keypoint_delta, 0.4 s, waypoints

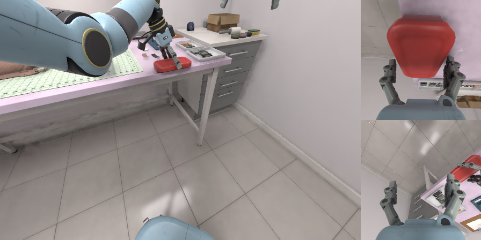R 182 23 448, -2 100 -3, -95 0 33, 104. L -30 219 583, 34 93 16, -44 0 90, 104. Camera 235, 0 72 70, 100 0 0

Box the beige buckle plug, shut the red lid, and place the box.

R500500500500500500500500500 L500504500
